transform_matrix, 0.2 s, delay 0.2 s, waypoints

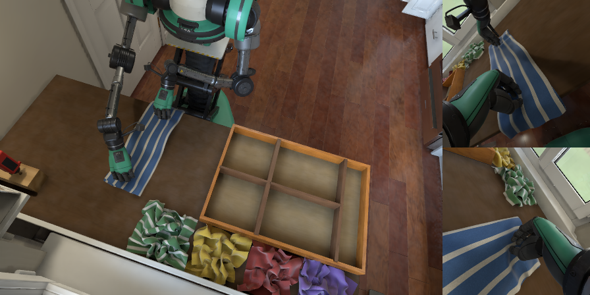R 692 -36 747, 4 2 -100, 82 57 4, 8, tips 15 35 125, 21 59 126, 4 58 125, -13 59 121, -28 61 109. L 379 -36 746, -1 0 -100, -100 4 1, 8, tips 15 -35 124, 21 -59 125, 4 -59 125, -13 -59 122, -28 -61 109. Base. Camera 1002 366 1764, -47 -8 -88, -30 95 7
right matrix: -0.575 0.818 0.035 0.692 0.818 0.574 0.020 -0.036 -0.004 0.040 -0.999 0.747; gripper: 0.008; thumb: 0.015 0.035 0.125; index: 0.021 0.059 0.126; middle: 0.004 0.058 0.125; ring: -0.013 0.059 0.121; little: -0.028 0.061 0.109
left matrix: -0.037 -0.999 -0.008 0.379 -0.999 0.037 -0.001 -0.036 0.002 0.008 -1.000 0.746; gripper: 0.008; thumb: 0.015 -0.035 0.124; index: 0.021 -0.059 0.125; middle: 0.004 -0.059 0.125; ring: -0.013 -0.059 0.122; little: -0.028 -0.061 0.109
base: 0.000 0.000 0.000

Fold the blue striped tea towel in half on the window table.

right matrix: -0.568 0.823 0.036 0.681 0.823 0.567 0.023 -0.044 -0.002 0.042 -0.999 0.777; gripper: 0.050; thumb: 0.015 0.012 0.125; index: 0.021 0.080 0.126; middle: 0.004 0.080 0.126; ring: -0.013 0.078 0.121; little: -0.029 0.081 0.109
left matrix: -0.116 -0.992 0.044 0.378 -0.993 0.116 -0.011 -0.032 0.005 -0.045 -0.999 0.769; gripper: 0.051; thumb: 0.015 -0.013 0.125; index: 0.021 -0.083 0.125; middle: 0.004 -0.081 0.126; ring: -0.012 -0.078 0.122; little: -0.028 -0.080 0.109
